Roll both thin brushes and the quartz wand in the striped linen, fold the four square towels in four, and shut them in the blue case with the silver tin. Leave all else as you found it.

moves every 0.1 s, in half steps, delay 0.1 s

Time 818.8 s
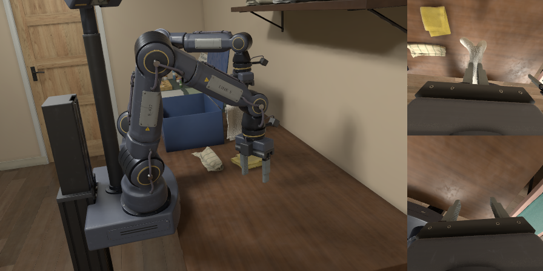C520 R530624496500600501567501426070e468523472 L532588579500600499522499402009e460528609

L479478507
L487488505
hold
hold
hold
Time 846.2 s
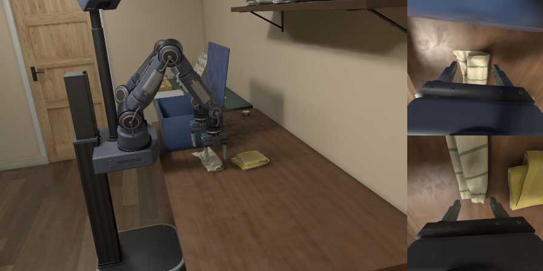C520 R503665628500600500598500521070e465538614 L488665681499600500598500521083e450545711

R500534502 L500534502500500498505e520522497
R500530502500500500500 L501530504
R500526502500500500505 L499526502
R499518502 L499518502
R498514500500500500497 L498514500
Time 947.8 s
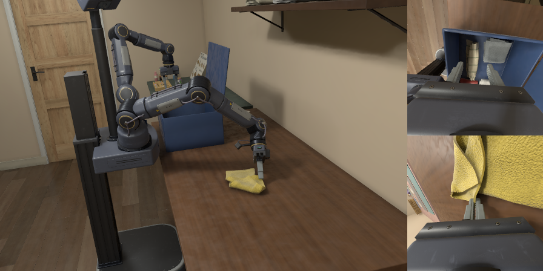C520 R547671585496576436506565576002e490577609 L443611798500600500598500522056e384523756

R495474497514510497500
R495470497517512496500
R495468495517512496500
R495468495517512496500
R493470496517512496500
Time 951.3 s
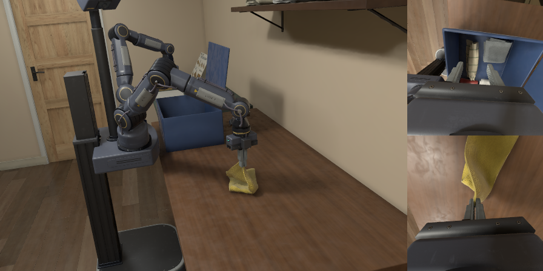C520 R527647568500600500593500536002e459553579 L443611798500600500598500522056e385523756

R482506488500522500500
R482506486500522500500
R482504486500522500500
R482504488500522500500
R482504488500522500500
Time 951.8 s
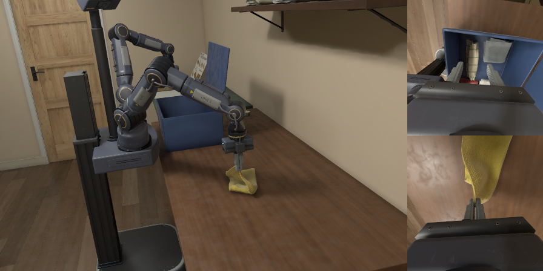C520 R523649565500600500598500517002e457551579 L443611798500600500598500522056e385523756

R483504490500520500500
R485502491500516500500
R490502494500512500500
R493502496500508500500
R495500497498504500500
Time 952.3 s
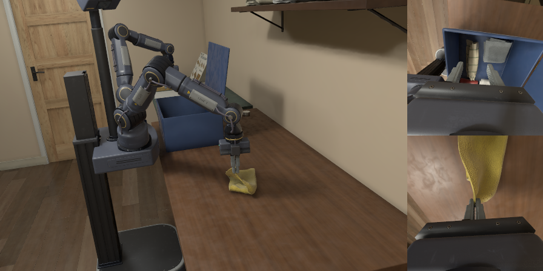C520 R520650563500600500600500503002e455550579 L443611798500600500598500522056e385523756

hold
R498498500
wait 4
R497498503 B500499500
R498498507 B500498500
R496498507 B500496500
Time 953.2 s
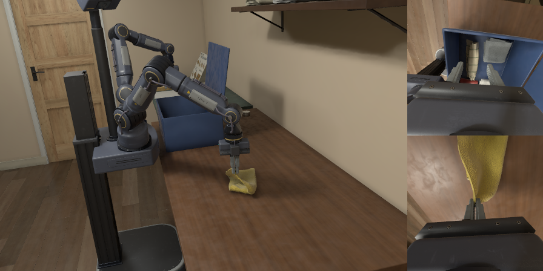C520 R519650563499600499600501502002e455550579 L443611798500600500598500522056e385523756

R496498509 B500495500
R497498511 B500494500
R495498514 B500493500
R494498516 B500492500
R492498518 B500491500
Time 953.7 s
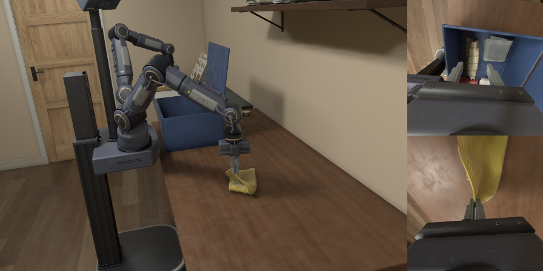C520 R520650563500600499600500502002e455549577 L444611796500600500598500522056e385523753

R493498522 B500489500
R493500522 B500488500
R493500522502502500500 B500488500
R492498525 B500487500
R491496531 B500486500
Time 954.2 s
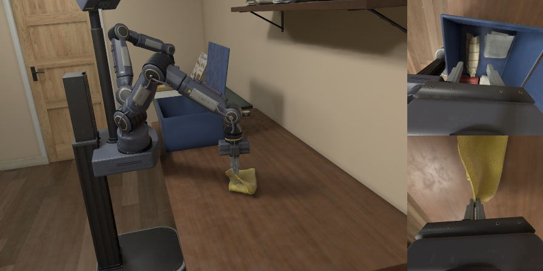C520 R519651562500600500600500501002e456547573 L445611790500600500598500522056e386523748

R491498529 B500485500
R491498529 B500485500
R491500531 B500484500
R492498533 B500484500
R491498531 B500483500
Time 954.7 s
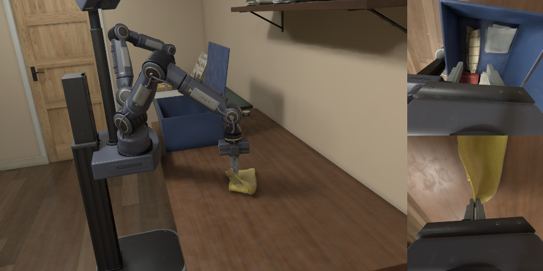C520 R519650563500600500600500501002e457544568 L447611782500600500598500522056e388523740

R490498534 B500483500
R490498534 B500483500
R489498536 B500482500
R490498535 B500482500
R490500534 B500482500
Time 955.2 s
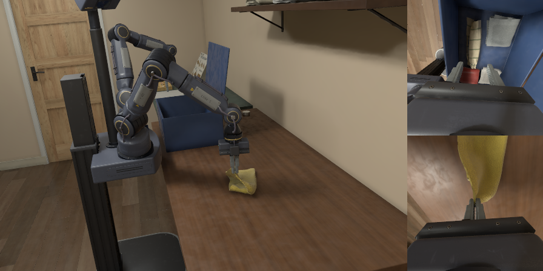C520 R519650563500600500600500501002e459542562 L449611774500600500598500522056e390523731

R490498534 B500483499
R490498534 B500483500
R489500532 B500483500
R492498533 B500484500
R491498531 B500484500
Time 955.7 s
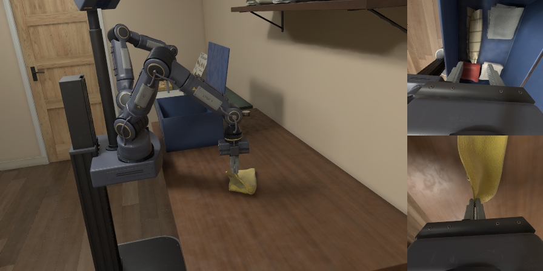C520 R519650563500600500600500501002e461540556 L451611765500600500598500522056e392523722

R491498531 B501485500
R489498530 B501484500
R490500527 B500485500
R492498525 B499486500
R492498525 B500488500
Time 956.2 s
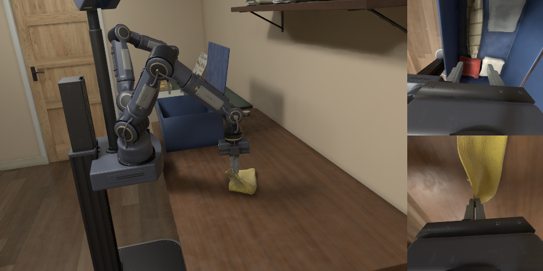C520 R519650563500600500600500501002e463539550 L453611757500600500598500522056e394523714

R494498524 B500489500
R495500522 B500489500
R492498518 B500490500
R494498516 B500491500
R495498514 B500492500
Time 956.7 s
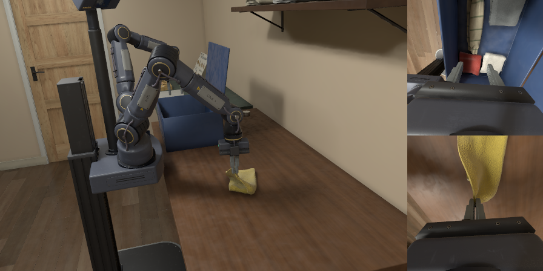C520 R519650563500600500600500501002e465538546 L454611751500600500598500522056e395523708

R495498514e501502498 B500493500
R496498509 B500495500
R496500507 B500496500
R496500507 B500497500
hold
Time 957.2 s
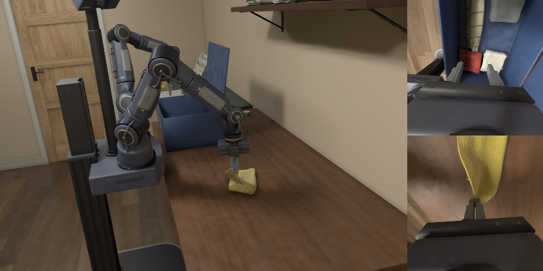C520 R519650563500600500600500501002e465538543 L455611748500600500598500522056e396523705

R498498500
hold
hold
hold
L503500487
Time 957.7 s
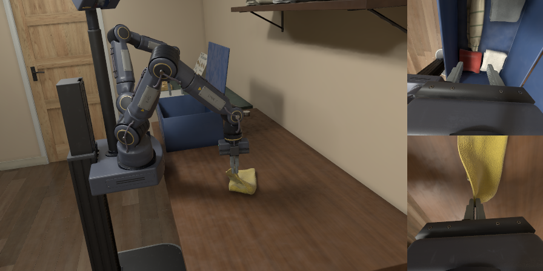C520 R519650563500600500600500501002e466538543 L455611747500600500598500522056e396523705

L510500475500502500503
L519502460
L525502446500502500497
L532504430500502500500
L536504421500504500495
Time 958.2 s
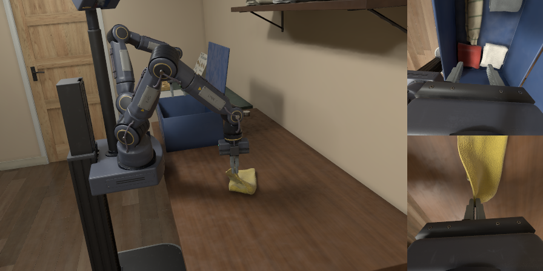C520 R519650563500600500600500501002e466538543 L459612738499600500598501520059e395523705

L540504413500504500504
L540504413500504498500
L540504413
L540506413500502500497
L540504413500504500500
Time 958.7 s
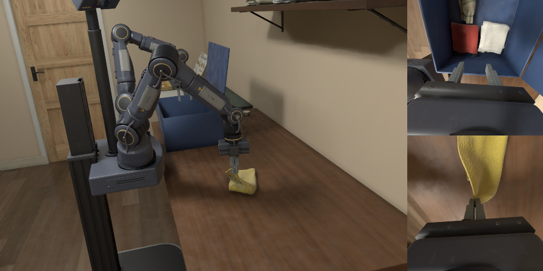C520 R519650563500600500600500501002e466538543 L470613715500600500598500517048e398523705

L538504416
L540504415498504499500
L540506415498504499497
L540510413500506498507
L540514415500506500500
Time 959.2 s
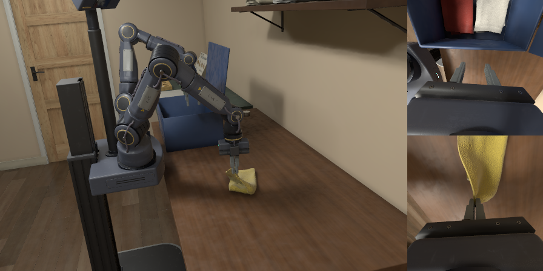C520 R519650563500600500600500501002e466538543 L481615693500600500599500514045e410522701

L541518417500506500500
L541524419500506498500
L539528420498506499500
L539528420498506499497
L539528420500508500500
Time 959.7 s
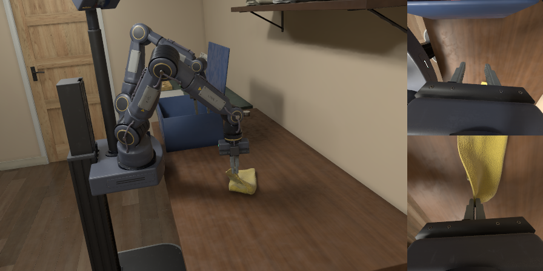C520 R519650563500600500600500501002e466538543 L492621671499600500600501508045e426523693

L540528422500508500496
L540528422500506498506
L538528422500506498500
L539528420500508498500
L539528420498508499497
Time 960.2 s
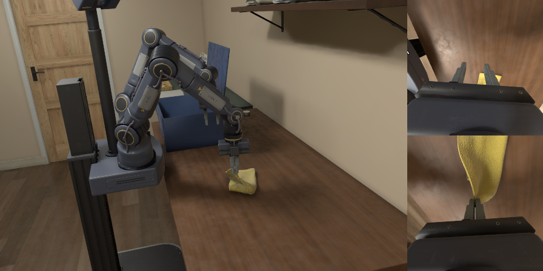C520 R519650563500600500600500501002e465538543 L503629649500600501600500502041e442528680

L540530424498506499500
L539534424500506500500
L535546427500506500500
L531558434
L525568446
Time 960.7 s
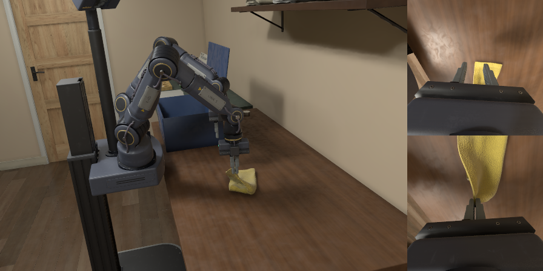C520 R519650563500600500600500501002e465538543 L513639629499600501600501496038e455538665

L523574453
L517568463
L513556470500502498500
L509540479
L506530484
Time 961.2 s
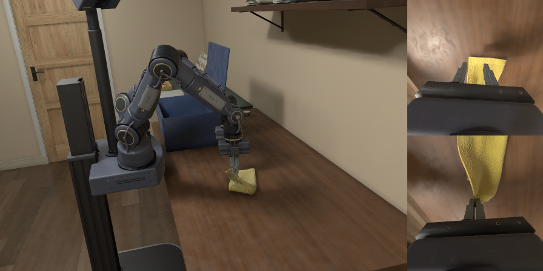C520 R519650563500600500600500501002e465538543 L518657618499600501600501495038e465551654

L502516493
hold
hold
hold
L498498500
hold
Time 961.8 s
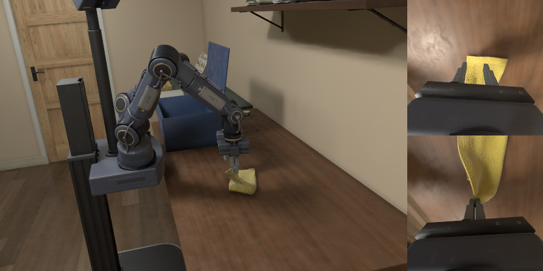C520 R519650563500600500600500501002e465538543 L519660616500600500600500495038e467554652

L498502500
L496508501
L498516499
L498522499
L498530499
L498538499
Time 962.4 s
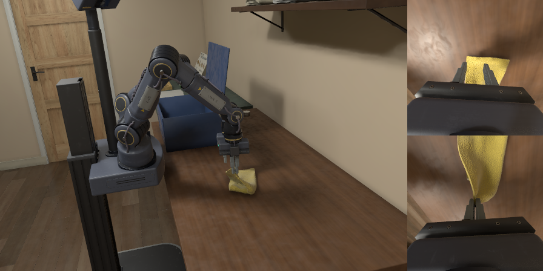C520 R519650563500600500600500501002e465538543 L519663616500600500600500495038e468556650

L497540497498498499500
L497534497
L496526499
L498518499
L498512499
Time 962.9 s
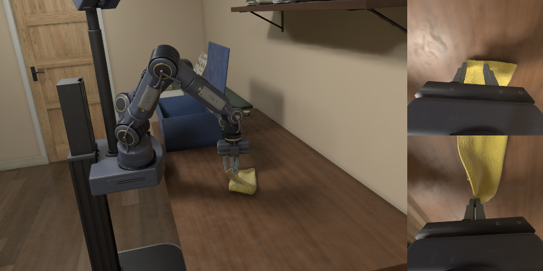C520 R519650563500600500600500501002e465538543 L519672615500600499600500496038e470561648

hold
hold
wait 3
L497498505
hold
hold
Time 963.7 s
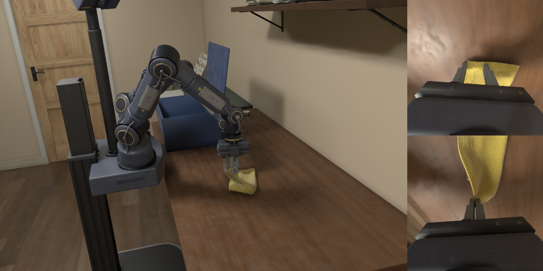C520 R519650563500600500600500501002e465538543 L518674615500600499600500496038e470562648

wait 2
L498500500
L498504500
L499506502
L499506502
L499506502
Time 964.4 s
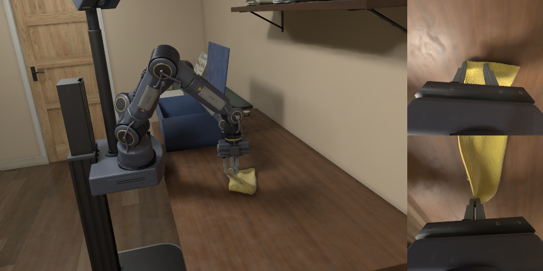C520 R519650563500600500600500501002e465538543 L519675615500600499600500496038e471563648

L498504500500500500496
hold
L497504503
hold
L497504503500500502496
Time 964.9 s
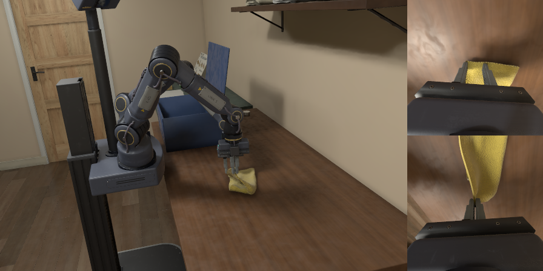C520 R519650563500600500600500501002e465538543 L519675615501600499600499496034e471563648

L497506503
L496506501502500500496
hold
L494504501500500502495
hold
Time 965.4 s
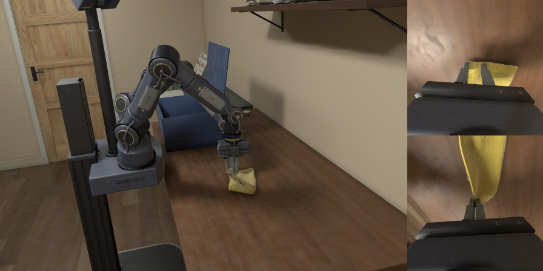C520 R519650563500600500600500501002e465538543 L519675615501600500600499496028e471563648

L497506503500500500495
hold
L494506501500500502495
L494506501500500502500
L495504503500500500496
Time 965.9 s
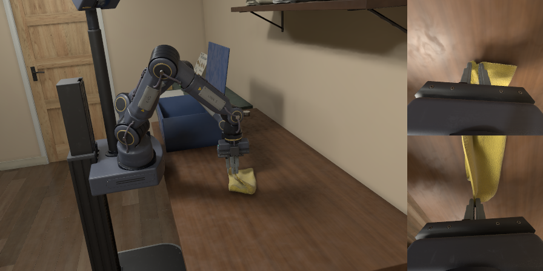C520 R519650563500600500600500501002e465538543 L519675615501600499600499496015e471563648

hold
L496506501500500502496
hold
L496504501500500500497
hold
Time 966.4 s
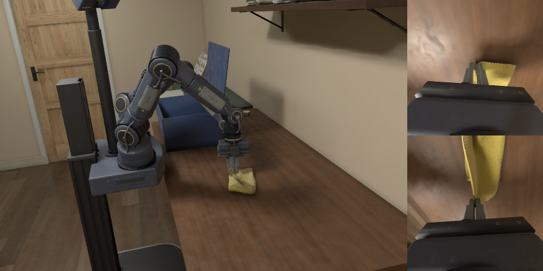C520 R519650563500600500600500501002e465538543 L519675615500600499600500496008e471563648

L495506503502500500497
hold
L497506503500500502500
hold
hold
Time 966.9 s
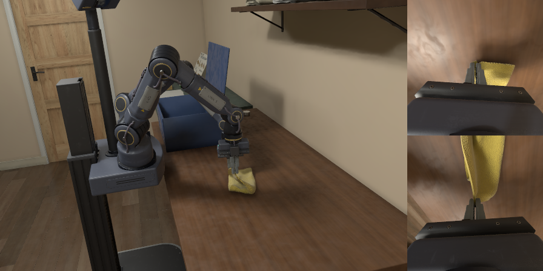C520 R519650563500600500600500501002e465538543 L519675615501600499600499496003e471563648

hold
L494504501
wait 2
R498492500 L495498503
R500488498500498500500 L495488503
R499480494 L495476503
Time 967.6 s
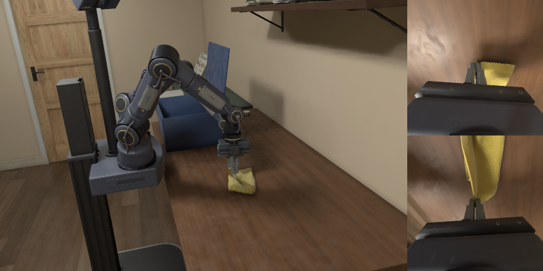C520 R519650563500600500600500501002e465538543 L519675615500600499600500496003e471563648

R498476492500498500500 L495466503500498500500
R500468492500496498500 L495454503500496500500
R502464493500494498500 L493448506502496501500
R502460493500494500500 L493442506502496501500
R501460496498494500500 L493442506500494500500
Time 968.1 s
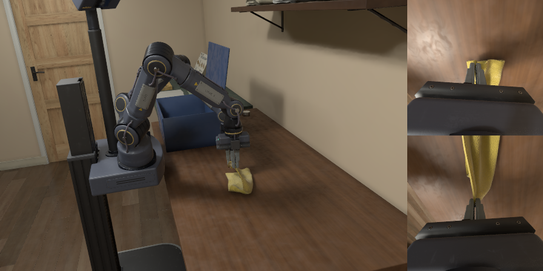C520 R520643561500600500600500505002e461536543 L518664616500600500600500499003e468557649

R501460498498492500500 L493444506500494500500
R502458500500492500500 L491444506500494500500
R501460498500494500500 L491446504502492500500
R500460498500494500500 L489444505502490500500
R500460500500494500500 L489444505500492502500
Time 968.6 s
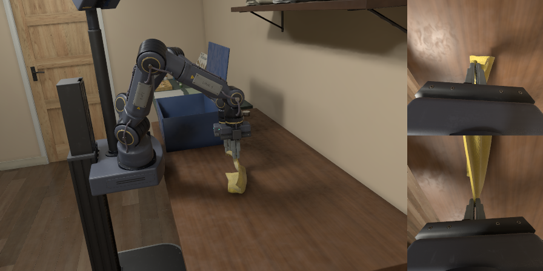C520 R521632559500600500599500511002e456533543 L516649616500600500600500505003e462548652

R500460500 L489444505500492502500
R500460500500496500500 L488444503500492500500
R500458500500496500500 L488444503500492500500
R498460500498496500500 L486446503500492500500
R500460502498496499500 L488444501500492500500
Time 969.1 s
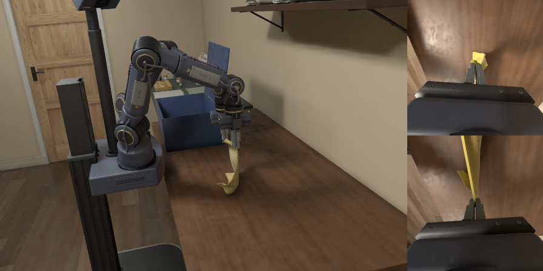C520 R521622559500600500599500515002e452530544 L514635617500600500599500512003e455541654

R500460502500496498500 L486444502500494500500
R499460502500496500500 L486444502500494500500
R499460502500494500500 L488444501500494500500
R500460502 L488446501500494500500
R500466500500496500500 L488452501500494500500e488490509
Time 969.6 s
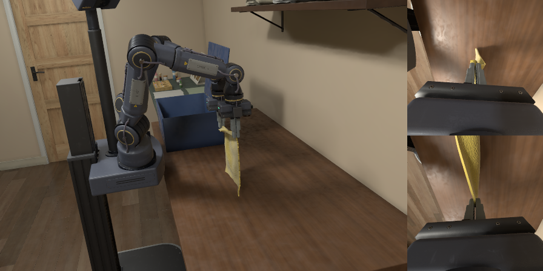C520 R522612559500600500598500519002e449529545 L511620617500600500598500517003e449535657

R498472500 L490460501500494500500e492492508
R499478502500498500500 L492470502
R499482502500498500500 L494478501500498500500
L494488501
L496494501
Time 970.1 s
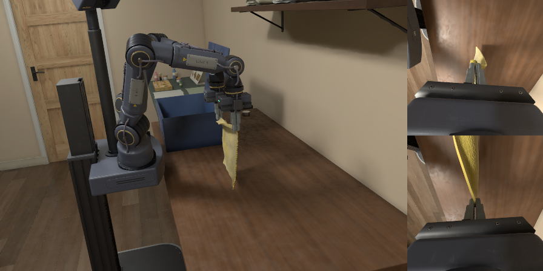C520 R522606559500600500598500521002e447528546 L509612617500600500598500521003e446533659

hold
hold
hold
L498500500500498500500
R496498501
